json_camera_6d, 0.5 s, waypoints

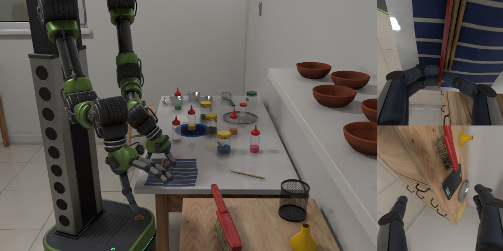R -101 175 1023, 64 76 -14, 61 -61 -51, 126, tips 0 -75 146, 12 74 147, -12 74 147. L -108 178 1460, 1 95 31, 100 1 -6, 4, tips 0 11 129, 12 -10 130, -12 -9 130. Base. Camera 728, -1 -93 -37
{"right": {"position": [-0.101, 0.175, 1.023], "rotation": [0.468, -0.241, 0.850, 0.609, -0.610, -0.508], "gripper": 0.126, "thumb": [0.000, -0.075, 0.146], "index": [0.012, 0.074, 0.147], "middle": [-0.012, 0.074, 0.147]}, "left": {"position": [-0.108, 0.178, 1.460], "rotation": [0.057, -0.310, 0.949, 0.998, 0.009, -0.057], "gripper": 0.004, "thumb": [0.000, 0.011, 0.129], "index": [0.012, -0.010, 0.130], "middle": [-0.012, -0.009, 0.130]}, "base": [0.000, 0.000, 0.000]}

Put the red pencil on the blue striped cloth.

{"right": {"position": [-0.101, 0.175, 1.023], "rotation": [0.468, -0.241, 0.850, 0.609, -0.610, -0.508], "gripper": 0.126, "thumb": [0.000, -0.075, 0.146], "index": [0.012, 0.074, 0.147], "middle": [-0.012, 0.074, 0.147]}, "left": {"position": [-0.108, 0.186, 1.463], "rotation": [0.057, -0.310, 0.949, 0.998, 0.009, -0.057], "gripper": 0.000, "thumb": [0.000, 0.008, 0.127], "index": [0.012, -0.007, 0.129], "middle": [-0.012, -0.007, 0.129]}, "base": [0.000, 0.000, 0.000]}
